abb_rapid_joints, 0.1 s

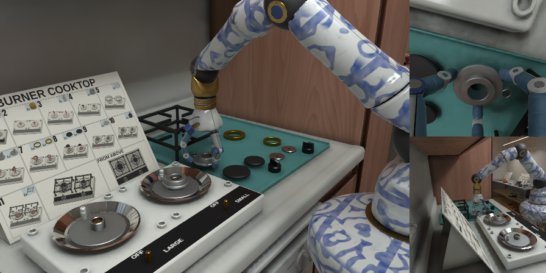R joints -16 44 -27 88 22 54 0, 583 -17 34, 0 0 -100, 95 -30 0, 71, tips 0 -42 147, 37 22 147, -38 22 146. Torso joints 581. Base. Camera -45 715 472, 61 -71 -36, -76 -65 -2
MoveAbsJ [-16.3,43.8,-26.9,87.7,22.4,54.1,0.0], vmax, fine, tool0;
g_MoveTo 70.6;
Set_thumb [0.0,-42.5,146.7];
Set_index [37.4,21.7,146.5];
Set_middle [-38.3,22.1,146.5];
Set_torso [581.4];
Set_base [0.0,0.0,0.0];

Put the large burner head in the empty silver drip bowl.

MoveAbsJ [-20.0,39.4,-27.9,90.4,20.7,55.7,3.0], vmax, fine, tool0;
g_MoveTo 55.8;
Set_thumb [0.0,-35.3,145.6];
Set_index [29.0,16.8,144.9];
Set_middle [-30.0,17.0,144.9];
Set_base [-0.1,-0.2,0.0];
